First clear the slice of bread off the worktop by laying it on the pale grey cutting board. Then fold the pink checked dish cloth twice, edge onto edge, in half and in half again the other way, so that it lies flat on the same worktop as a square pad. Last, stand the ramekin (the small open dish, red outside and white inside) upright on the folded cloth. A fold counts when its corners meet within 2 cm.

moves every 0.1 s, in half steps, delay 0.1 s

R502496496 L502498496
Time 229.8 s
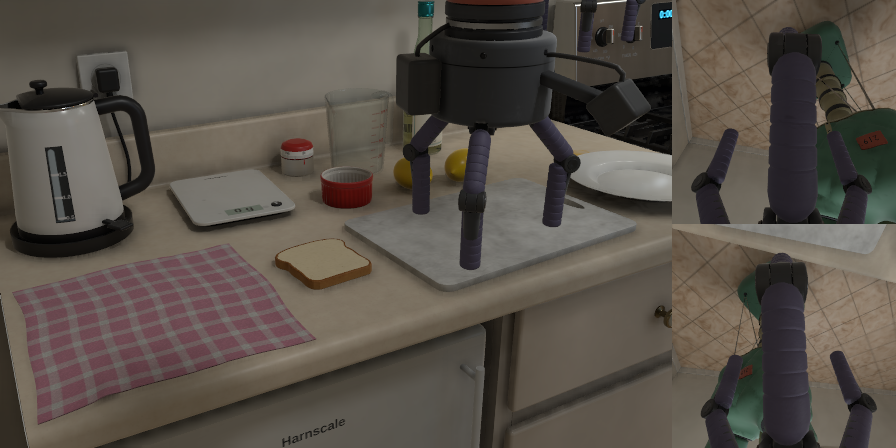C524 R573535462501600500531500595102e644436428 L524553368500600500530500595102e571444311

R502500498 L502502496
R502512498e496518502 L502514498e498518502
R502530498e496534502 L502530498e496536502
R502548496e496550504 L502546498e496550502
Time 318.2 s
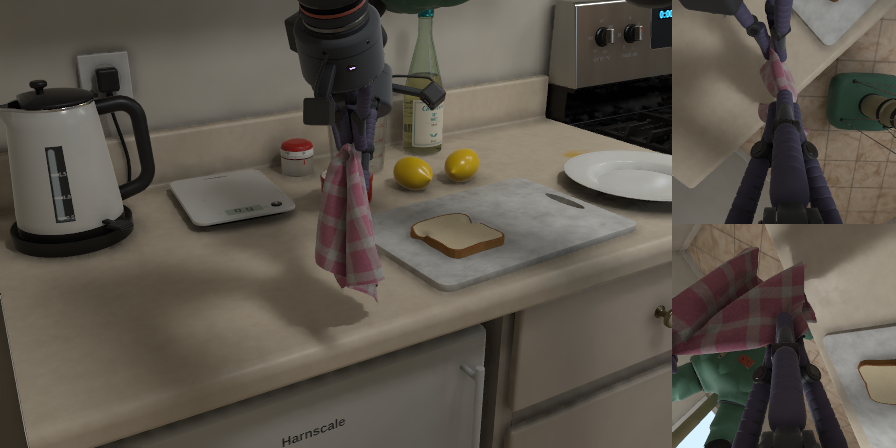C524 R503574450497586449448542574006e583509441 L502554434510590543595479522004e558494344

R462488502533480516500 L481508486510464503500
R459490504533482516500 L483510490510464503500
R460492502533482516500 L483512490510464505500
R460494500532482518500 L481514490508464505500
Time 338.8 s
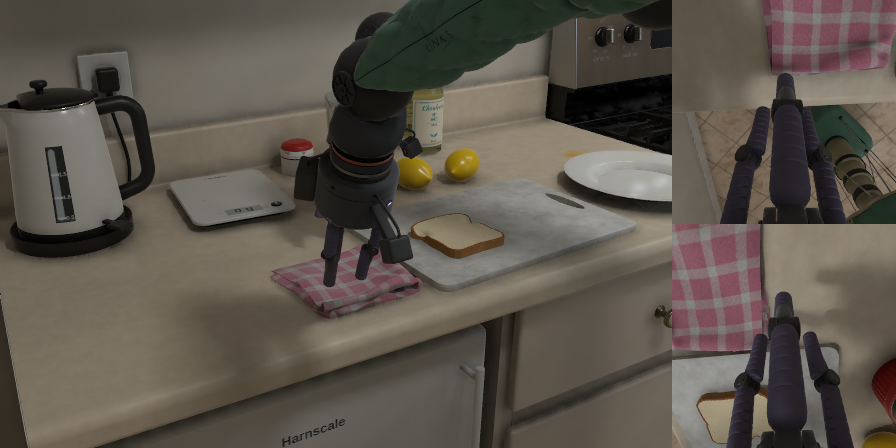C524 R498596483474596488418484555042e588515446 L499590429487594532562483576032e557498345

R509500453534488483500 L482490466500506500500
R507498450536488484500 L482488466500506500500
R507498452536488482504 L483490468500506500500
R507498454534488483504 L485492470500506500500
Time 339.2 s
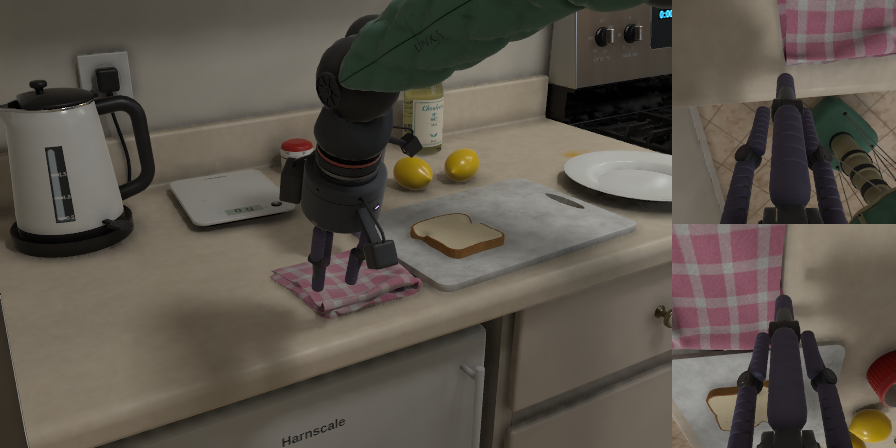C524 R499597475484598507412483545036e587508439 L495588423488594532565483574032e555498342

R507498456534490482500 L490494479
R507500454534490483500
R505508452530492487500
R507518450521492490500
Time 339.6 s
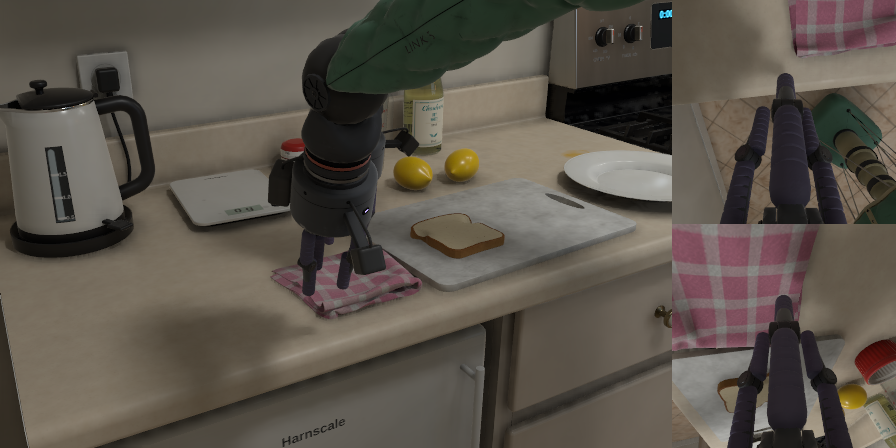C524 R500597469492597524408483537035e585506433 L494588421489594533566483573032e555497340

R506528458513496493500
R505532468
R504534480
R503528490
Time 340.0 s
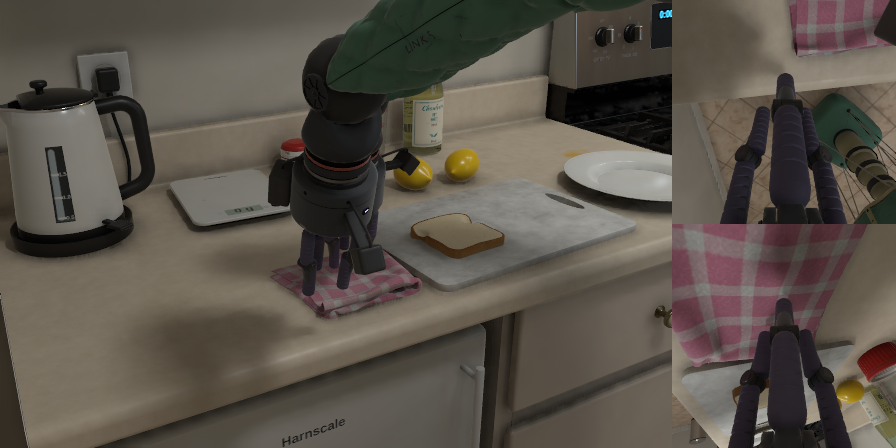C524 R500603462495595531407484533031e583506428 L494588421489594532566483573032e555497340

R501516492
R497506492
R490498485
R484500480
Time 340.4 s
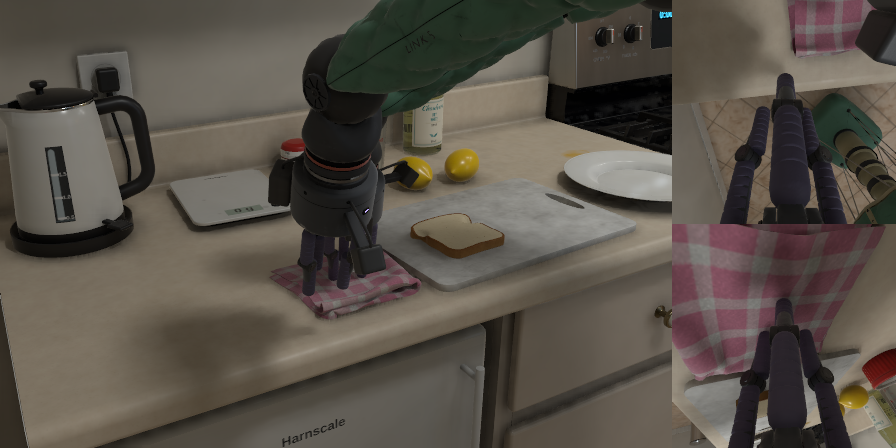C524 R499606461495595531407484533031e581509427 L494588421489594532566483573032e555497340

R478500478
R478500478
R484498482
R491496487
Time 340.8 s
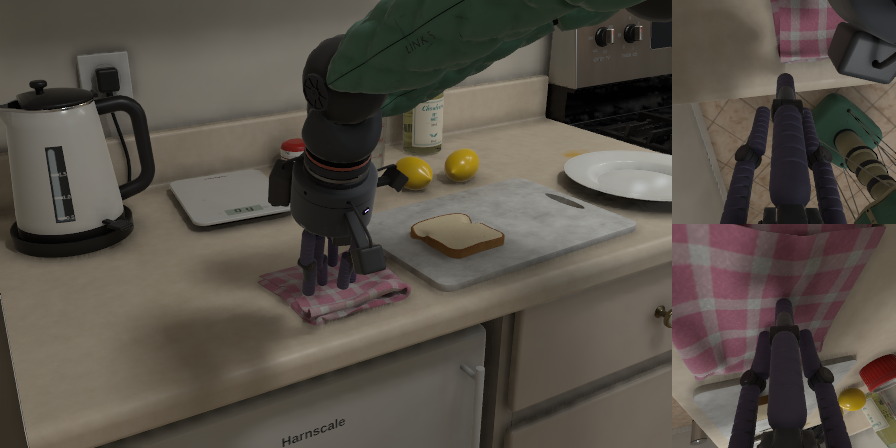C524 R496606458495595531407484533030e579510425 L494588421489594532566483573032e555497340

R497480492
R500462500
R505456525
R515464552
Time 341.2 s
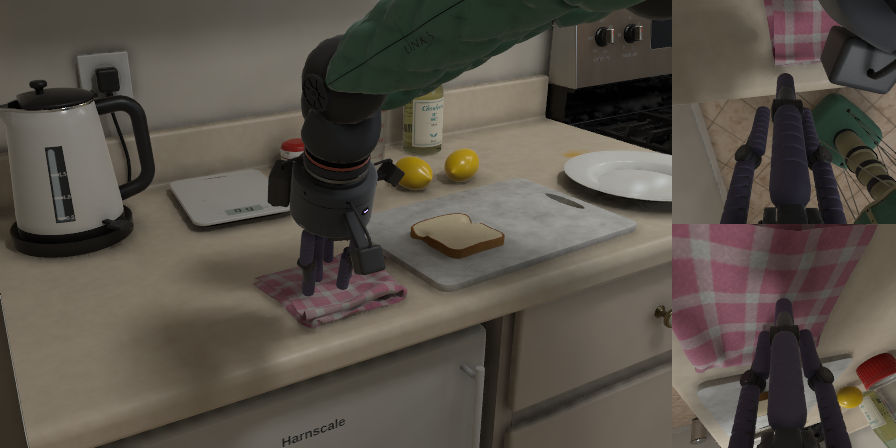C524 R495601458495595531407484533031e579509425 L494588421489594532566483573032e555497340

R521476571
R524480577
R524480575
R521480569
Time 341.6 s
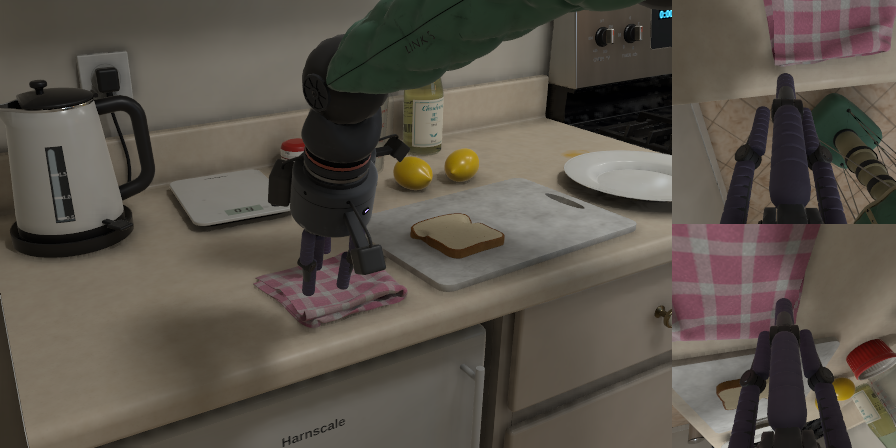C524 R498598469495595531407485533031e581508429 L494588421489594532566483573032e555497340

R513486546
hold
hold
hold
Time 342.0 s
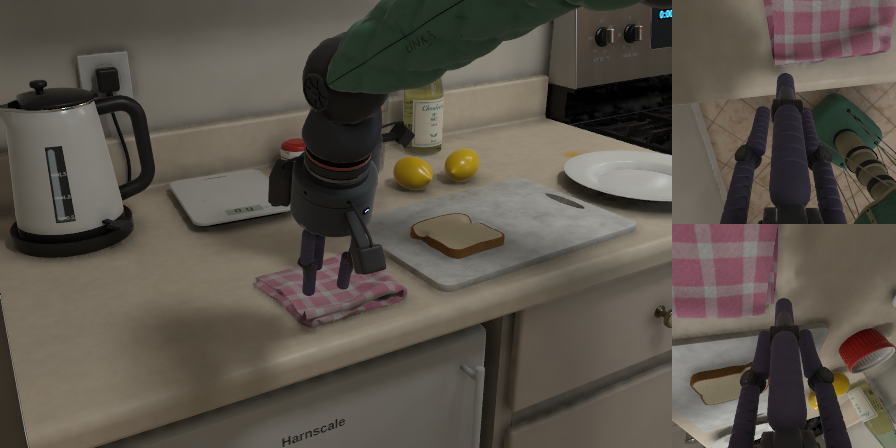C524 R500597477495595531407484533031e583508433 L494588421489594532566483573032e555497340

hold
hold
hold
R506508499498514500494
R510520499494526499500
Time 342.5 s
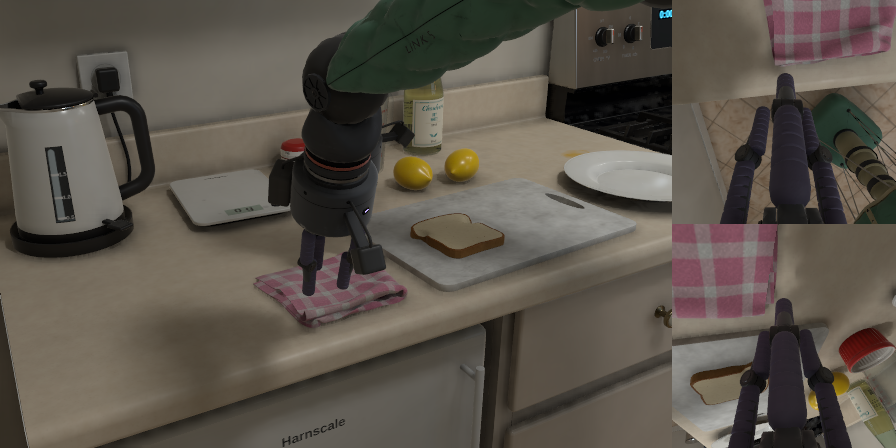C524 R500597477496595531408484535031e583509433 L494588421489594532566483573032e555497340

R512530499494528499500
R510532497496520500505
R508528497
R505526494
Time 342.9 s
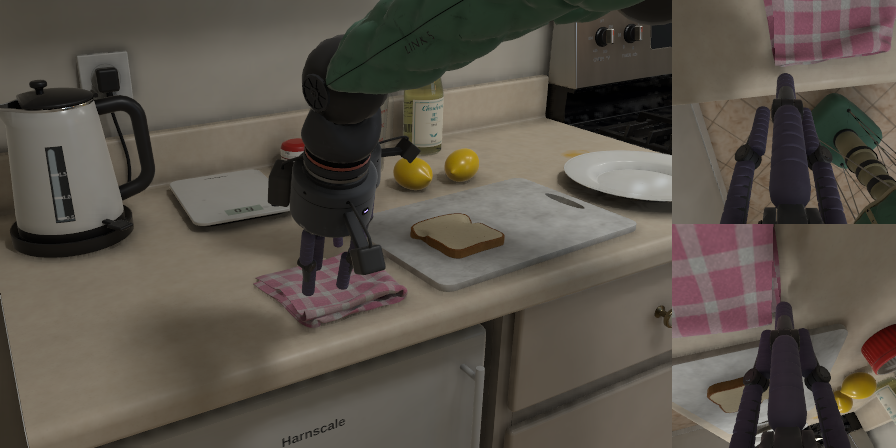C524 R502603478500596528413486548025e581512434 L494588421489594532566483573032e555497340

R502520496
R500518498
R500510498
R502508498500500500500
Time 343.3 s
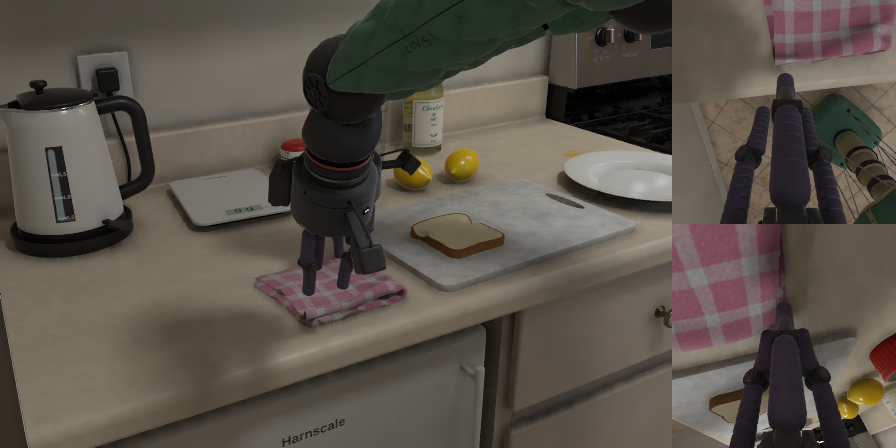C524 R502606478500596528414486548025e580515434 L494588421489594532566483573032e555497340

hold
hold
hold
R504506496
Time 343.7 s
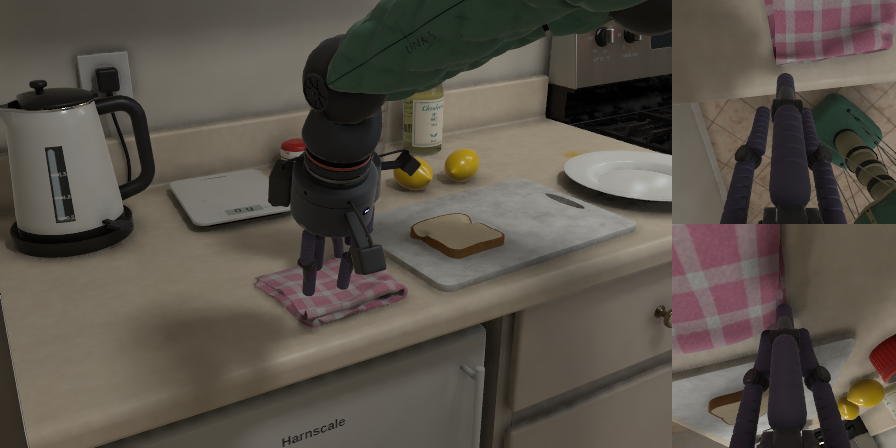C524 R502606478500596528414485548024e580515434 L494588421489594532566483573032e555497340

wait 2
R507506495500506498496
R507506495500514498490
R509508495500520498490
R509508495500526498490
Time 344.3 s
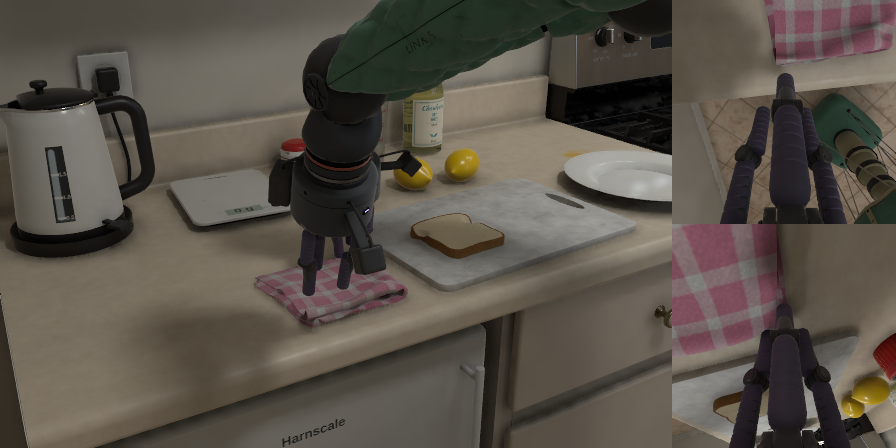C524 R502606477501596528417485554024e580516434 L494588421489594532566483573032e555497340

R511508495500532498500
R510506497500534498497
R510506497500524498500
hold
